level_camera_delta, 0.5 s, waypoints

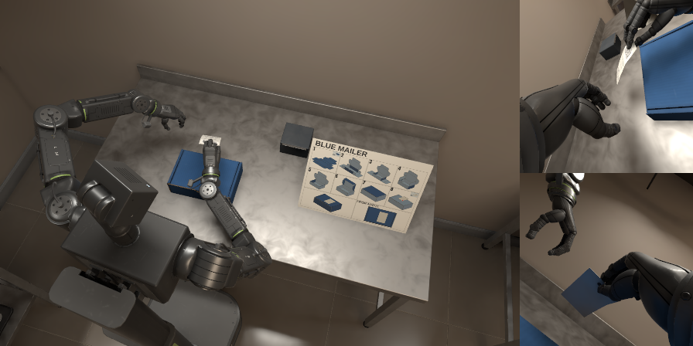R -191 1269 858, 0 44 90, 0 -90 44, 0, tips 14 36 104, 20 45 105, 6 42 105, -8 36 47, -18 35 42. L -333 1267 940, 0 100 0, -95 0 -32, 36, tips 13 -15 105, 17 -63 105, 3 -64 105, -10 -64 102, -23 -66 92. Base. Camera 1444, 0 87 50, 100 0 0

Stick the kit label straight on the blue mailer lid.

R435501497500493500500t501518492i498492497m498489494r500499501l500500500 L500500500500501500501t500501500i500500500m500500500r500499500l500500500 B500500500
